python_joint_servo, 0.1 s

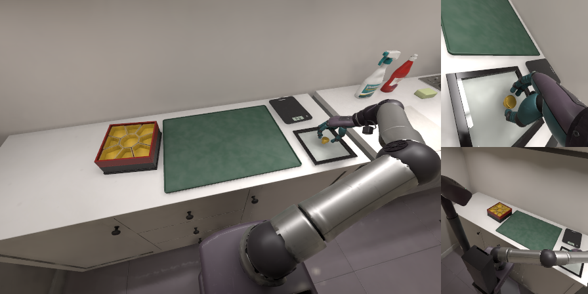R joints 77 65 40 47 1 78 -96, 435 -482 48, 0 0 -100, 77 63 0, 39, tips 15 21 124, 24 75 125, 6 75 125, -10 40 66, -21 39 59. Torso joints 672. Base. Camera 16 133 653, 62 -15 -77, -23 -97 0
arm.servo_j([1.351, 1.135, 0.701, 0.829, 0.014, 1.364, -1.672])
arm.gripper.move(0.039)
arm.move_thumb(0.015, 0.021, 0.124)
arm.move_index(0.024, 0.075, 0.125)
arm.move_middle(0.006, 0.075, 0.125)
arm.move_ring(-0.010, 0.040, 0.066)
arm.move_little(-0.021, 0.039, 0.059)
torso.move(0.672)
base.move(0.000, 0.000, 0.000)

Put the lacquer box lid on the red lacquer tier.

arm.servo_j([1.354, 1.144, 0.699, 0.840, 0.013, 1.347, -1.681])
arm.gripper.move(0.041)
arm.move_thumb(0.015, 0.018, 0.125)
arm.move_index(0.024, 0.076, 0.125)
arm.move_middle(0.006, 0.075, 0.126)
arm.move_ring(-0.010, 0.040, 0.067)
